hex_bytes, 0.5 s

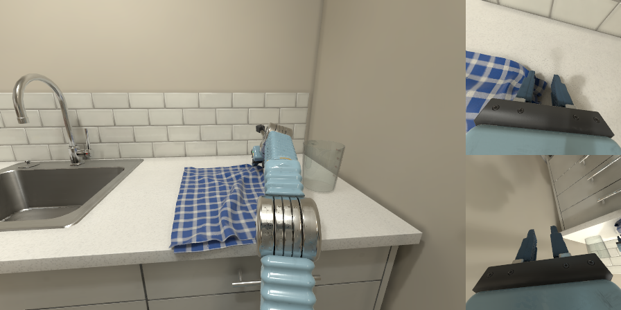R 321 213 73, 32 76 56, -87 0 50, 30. L 106 267 750, -11 65 75, 99 0 14, 35. Camera 1204, 0 29 96, 100 0 0

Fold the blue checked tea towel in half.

8007FF800800800800ADD7F880482B800800800A0F
